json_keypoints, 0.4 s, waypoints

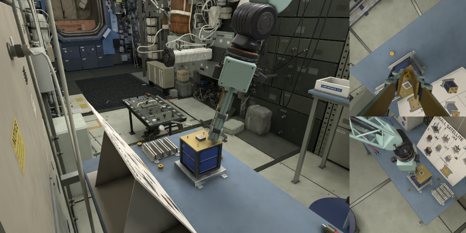R 829 -249 975, 20 -13 -97, 67 74 4, 25. Camera 1262 250 1327, -45 -79 -42, -87 50 -1
{"arm": {"points": [805.1, -233.5, 1091.1, 814.0, -265.6, 973.7, 844.4, -231.9, 975.5]}}

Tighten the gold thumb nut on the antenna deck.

{"arm": {"points": [805.1, -233.3, 1091.2, 818.0, -260.9, 973.9, 840.4, -236.2, 975.3]}}
